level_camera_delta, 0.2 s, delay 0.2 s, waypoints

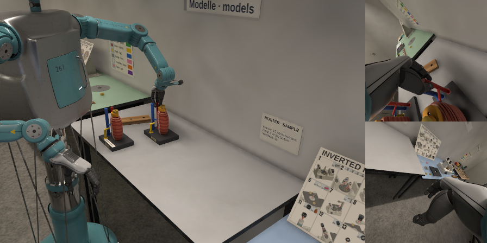R -301 575 777, 1 100 0, 97 -1 -24, 65, tips 15 7 125, 21 87 126, 4 87 125. L -127 592 1536, -3 100 0, 54 2 -84, 5, tips 15 -36 124, 21 -56 125, 4 -57 125. Base. Camera 750, 0 41 91, 100 0 0

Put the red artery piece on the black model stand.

R500500500500500499499t500501500i500499500m500500500 L500500500500500500501t500501500i500499500m500499500 B500500500
